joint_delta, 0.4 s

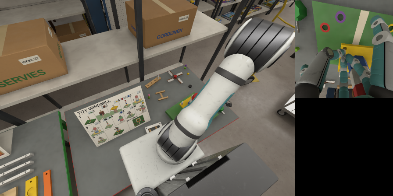R joints 73 28 119 6 35 -130, 205 -417 146, 5 6 -100, 62 78 8, 7, tips 0 -12 147, 89 -29 145, 6 9 147, -7 10 146, -100 -33 140. Torso joints 734. Base. Camera 3 152 888, 49 -25 -83, -46 -89 0

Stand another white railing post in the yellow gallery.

R495511508505481500493t500509495i500500500m495493496r505494496l500500500 B500500500
